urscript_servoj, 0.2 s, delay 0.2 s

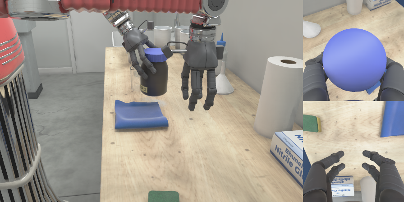R joints 101 37 -106 57 -78 86 110, 643 -359 1070, 0 0 -100, 3 100 0, 45, tips 19 -30 147, 18 30 147, -18 30 147, -18 -31 147. L joints 100 17 -108 99 -121 53 -22, 584 -64 1055, 54 -32 -78, -50 -87 0, 82, tips 19 50 147, 18 -48 147, -18 -50 147, -18 52 147. Torso joints 517. Camera 443 -933 1353, 14 89 -44, 99 -15 1
servoj([1.7635, 0.6519, -1.8516, 1.0006, -1.3621, 1.4946, 1.9231]) # right
rq_move(165) # right
set_thumb([0.019, -0.030, 0.147]) # right
set_index([0.018, 0.030, 0.147]) # right
set_middle([-0.018, 0.030, 0.147]) # right
set_ring([-0.018, -0.031, 0.147]) # right
servoj([1.7448, 0.2916, -1.8773, 1.7285, -2.1121, 0.9237, -0.3921]) # left
rq_move(90) # left
set_thumb([0.019, 0.050, 0.147]) # left
set_index([0.018, -0.048, 0.147]) # left
set_middle([-0.018, -0.050, 0.147]) # left
set_ring([-0.018, 0.052, 0.147]) # left
set_torso([0.517])

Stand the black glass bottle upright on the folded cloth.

servoj([1.7646, 0.6540, -1.8515, 1.0039, -1.3623, 1.4944, 1.9243]) # right
set_thumb([0.019, -0.031, 0.147]) # right
set_index([0.018, 0.031, 0.147]) # right
set_middle([-0.018, 0.031, 0.147]) # right
servoj([1.7260, 0.1914, -1.8750, 1.7732, -2.1825, 0.9298, -0.3196]) # left
rq_move(119) # left
set_thumb([0.018, 0.023, 0.144]) # left
set_index([0.019, -0.007, 0.138]) # left
set_middle([-0.017, -0.008, 0.139]) # left
set_ring([-0.017, 0.007, 0.139]) # left
